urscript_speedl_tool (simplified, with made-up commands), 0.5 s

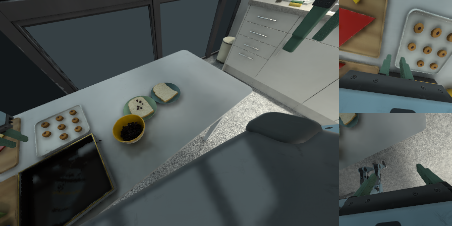R 317 113 288, 0 100 0, 89 0 45, 110. L -529 376 148, 0 100 0, 80 -1 60, 24. Base. Camera 445, 0 81 58, 100 0 0

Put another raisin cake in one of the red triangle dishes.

right: speedl(in_tool([0.000, 0.000, 0.000, 0.00, 0.00, 0.00]), a=5)
right: rq_move(0)
left: speedl(in_tool([0.052, 0.088, 0.030, 0.00, -0.01, 0.00]), a=5)
left: rq_move(199)
set_base([0.000, 0.000, 0.000])
